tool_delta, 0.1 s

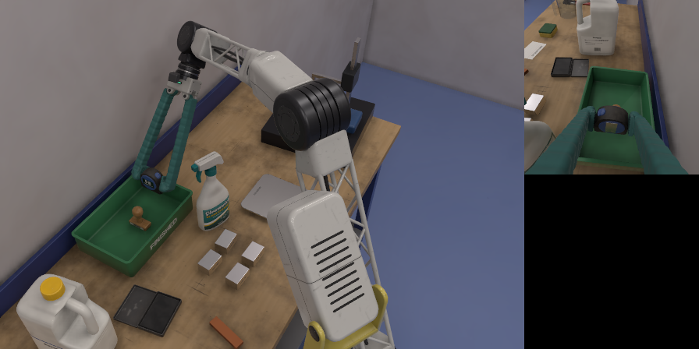R -294 1080 1055, -32 77 -56, -87 0 50, 71. Camera 1224, 1 71 71, 100 -2 0

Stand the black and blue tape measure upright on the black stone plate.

R494497494497500503491
